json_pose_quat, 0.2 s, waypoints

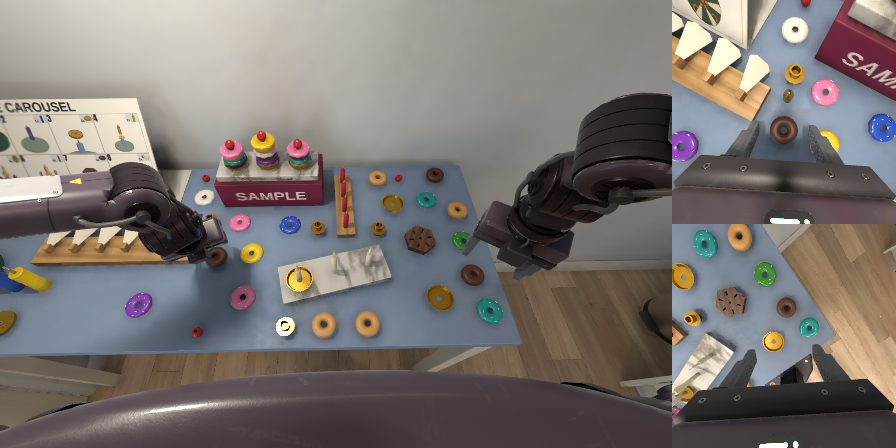R 345 -287 175, 6 -5 -100, -56 -83 0, 79. L 456 277 69, 39 15 -91, 38 -93 0, 68. Base. Head -2 56. Camera 125 -2 633, 56 -2 -83, -4 -100 0
{"right": {"position": [0.345, -0.287, 0.175], "rotation": [0.013, 0.956, -0.290, 0.037], "gripper": 0.079}, "left": {"position": [0.456, 0.277, 0.069], "rotation": [0.039, -0.958, -0.189, -0.210], "gripper": 0.068}, "base": [0.000, 0.000, 0.000], "head": [-0.036, 0.979]}

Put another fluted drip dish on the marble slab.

{"right": {"position": [0.347, -0.282, 0.166], "rotation": [0.014, 0.974, -0.218, 0.057], "gripper": 0.077}, "left": {"position": [0.456, 0.276, 0.070]}}
